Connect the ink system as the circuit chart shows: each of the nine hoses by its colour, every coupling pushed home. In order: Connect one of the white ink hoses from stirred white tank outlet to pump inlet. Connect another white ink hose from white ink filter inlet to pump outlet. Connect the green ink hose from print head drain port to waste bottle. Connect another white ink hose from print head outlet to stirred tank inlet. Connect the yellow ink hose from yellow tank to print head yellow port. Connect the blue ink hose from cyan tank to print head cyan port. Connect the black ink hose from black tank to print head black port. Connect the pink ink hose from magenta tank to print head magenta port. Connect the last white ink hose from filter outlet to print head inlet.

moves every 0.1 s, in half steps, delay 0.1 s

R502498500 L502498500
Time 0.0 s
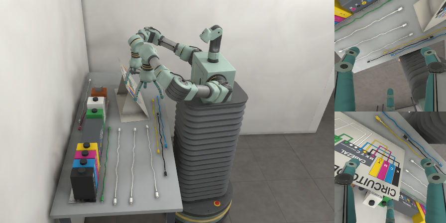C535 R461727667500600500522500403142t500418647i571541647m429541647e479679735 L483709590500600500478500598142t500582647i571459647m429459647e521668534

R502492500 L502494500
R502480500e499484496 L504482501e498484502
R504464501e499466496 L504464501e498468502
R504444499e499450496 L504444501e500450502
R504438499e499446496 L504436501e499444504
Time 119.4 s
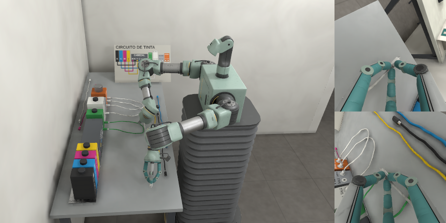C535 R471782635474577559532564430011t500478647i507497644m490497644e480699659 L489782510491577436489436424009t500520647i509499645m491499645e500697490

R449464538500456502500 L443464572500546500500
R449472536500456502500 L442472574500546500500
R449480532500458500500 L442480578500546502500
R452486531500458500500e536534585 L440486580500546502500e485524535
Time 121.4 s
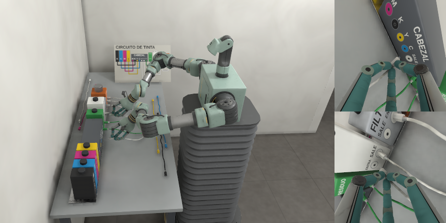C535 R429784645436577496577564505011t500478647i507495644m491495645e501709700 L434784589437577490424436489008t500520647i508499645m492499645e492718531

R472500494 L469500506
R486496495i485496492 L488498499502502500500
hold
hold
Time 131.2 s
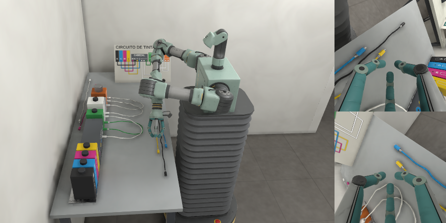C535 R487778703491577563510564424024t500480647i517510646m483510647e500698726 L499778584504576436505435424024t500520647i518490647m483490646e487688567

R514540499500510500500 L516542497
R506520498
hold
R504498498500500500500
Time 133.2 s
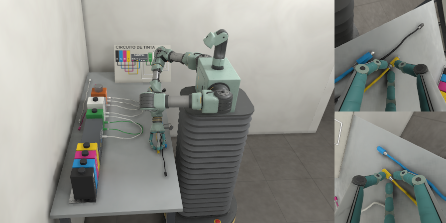C535 R487795707494577564507564423021t500480647i517505645m483506645e502711727 L500795579506577436508436424019t500519647i515494645m484494645e487705564

R504508502i501506502m499506502 Li504494503m498494503
Rm499507503 Li504493503
Ri501508503m498508503 Li505492504m497492504
Ri502509503m498509503 Li490503500m511503499
Rm498510503 Li483507491m518508489
Ri502510504m497511504 Lm517507489
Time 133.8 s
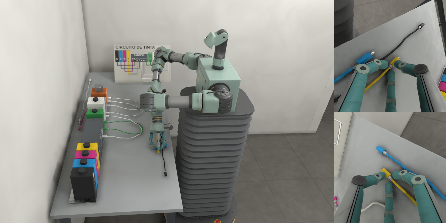C535 R487795707494577564507564423020t500480647i517505645m484505645e502711727 L500796579507577436508436424010t500519647i510497644m491497644e487706564

Ri502511504m497512504 Li490502494m511504492
Ri502512504m497513504 Li490499497m511501495
Ri503513504m496514504 Li490500497m512502495
Ri503514504m496515504 L502500498i489500496m513503494
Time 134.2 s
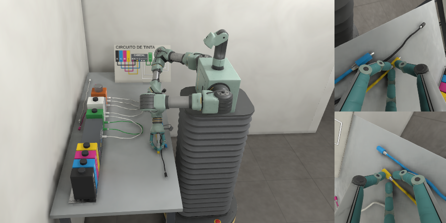C535 R487795707494577564507564424020t500480647i517505646m484506645e502711727 L500796579507576436508435424009t500520647i509498643m491498643e487706564

Ri503515504m496515504
R504508502i503516504m496516504
Ri503516504m495517504
Ri503517503m495517504
Ri503518503m495518504
Ri503518503
Ri503519503m494519504
Ri493501501m506500501
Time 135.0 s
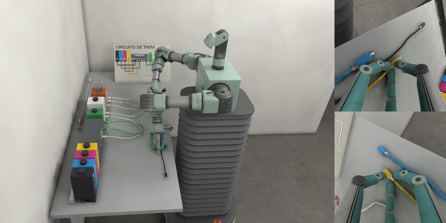C535 R487795708494576564507564424021t500480647i517507646m484508646e502710727 L500796579507576436508436424009t500520647i509499643m492499643e487706564

Ri483493493m517492491
Rm517492491
Ri490496495m511495493
Rt500501500i494502499m508499497
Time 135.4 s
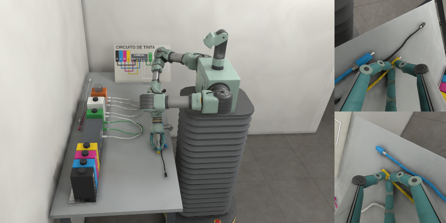C535 R487796708494577564507564423010t500479647i509501643m492502643e502711727 L500796579507576436508435424009t500520647i509499643m492499643e487706564

Rt500501500i493502499m509498496
Ri493501499m510498496
Rm510497495
Ri494501499
Rt499500500m511496495
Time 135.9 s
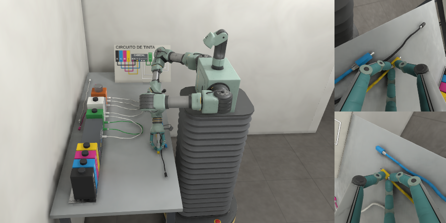C535 R487796708494577564507564423010t500479647i509501644m491501643e502711727 L500796579507576436508436424009t500520647i509499643m492499643e487706564

hold
hold
R504480496 L502478498
R501458488500496500500i491500497m512496494 L498458496500504500500
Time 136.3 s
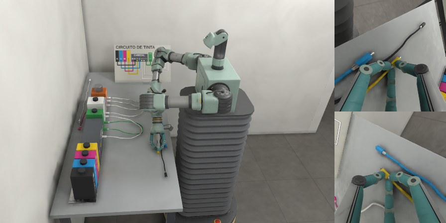C535 R487796707495577564507564423010t500479647i510501645m492501644e502711727 L500796579507576436508435424009t500520647i509499643m492499643e487705564

R487438465500486500500i489497495m512495493 L484440477500516500500
R473432438500474500500i487496494m512495493 L467436453500528500500m514504492
R458436413502462500500i486495493m512496493 L457440433500538500500m515505491
R451444400502456500500i486496493m513497493 L450446422500542500500i488501495e500458414
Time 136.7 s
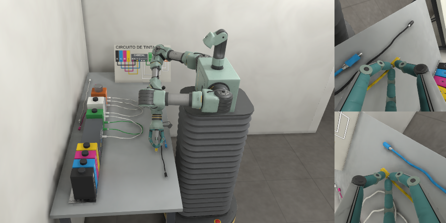C535 R483786699487577562516564425009t500479647i510500645m493498643e497705722 L495786573498576436497436424009t500520647i509499643m492499643e486696558

R448450396502454500500i485496493m513497493 L448452422500546500500e505468408
R448454394500454500500 L443456426500546502500m516505491e509474400
R448462390500452500500 L443462432500546502500m516506490e515486405
R450470386500452500500 L445470436500546502500
